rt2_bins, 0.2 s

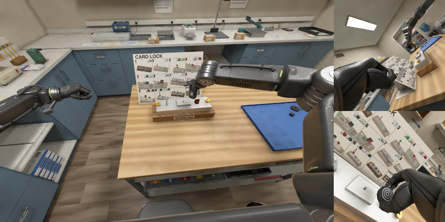R 598 -185 148, 0 -2 -100, 100 -5 0, 35, tips 12 14 104, 20 62 105, 5 63 105, -8 36 47, -18 35 43. L 597 320 171, 29 -62 -73, -24 69 -68, 0, tips 29 -54 85, 17 -35 54, 4 -34 54, -8 -32 49, -19 -32 46. Base. Head -5 48. Camera 133 -6 547, 66 -6 -75, -9 -100 0

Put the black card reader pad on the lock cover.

0 130 144 126 126 129 134 190 128 128 128 128 128 128 128 128 128 128 128 128 128 128 128 128 128 128 128 128 128 255 128 128 128 128 128 128 128 128 128 128 128 128 128 128 128 128 128 128 128 128
